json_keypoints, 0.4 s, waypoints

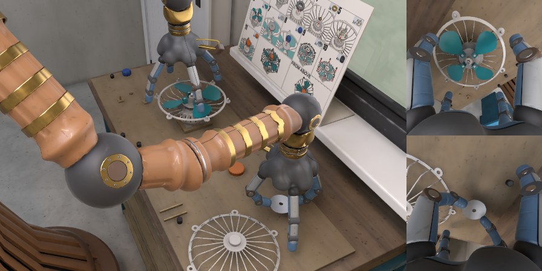R 679 -388 45, 0 0 -100, 92 -38 0, 48, tips 0 -34 165, 121 0 174, 0 33 165, -120 0 175. L 606 37 153, 5 2 -100, 1 -100 -2, 195, tips 0 110 180, 111 0 179, 0 -109 179, -110 0 179. Base. Camera 230 -881 819, 33 68 -65, 90 -43 0
{"right": {"points": [679.4, -388.5, 165.3, 647.3, -375.2, 45.5, 710.5, -401.2, 45.2], "thumb": [0.0, -34.4, 164.9], "index": [120.9, 0.2, 174.3], "middle": [-0.2, 33.5, 164.7], "ring": [-120.3, -0.1, 174.8]}, "left": {"points": [600.4, 34.9, 272.8, 607.0, -70.6, 151.0, 604.9, 144.8, 154.8], "thumb": [0.0, 109.9, 179.6], "index": [111.0, 0.1, 178.6], "middle": [-0.3, -108.9, 179.2], "ring": [-110.2, 0.2, 178.8]}, "base": [0.0, 0.0, 0.000]}

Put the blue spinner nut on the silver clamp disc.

{"right": {"points": [678.3, -376.4, 174.9, 653.4, -365.6, 55.0, 702.0, -386.1, 54.7], "thumb": [0.0, -31.7, 163.6], "index": [121.6, 0.2, 174.2], "middle": [-0.3, 29.9, 163.0], "ring": [-120.4, 0.0, 174.7]}, "left": {"points": [599.4, 44.6, 274.0, 607.5, -54.3, 152.2, 602.0, 148.4, 156.1], "thumb": [0.0, 98.0, 178.8], "index": [100.0, 0.1, 178.9], "middle": [-0.3, -99.7, 178.9], "ring": [-99.6, 0.2, 179.1]}, "base": [0.0, -0.1, 0.000]}
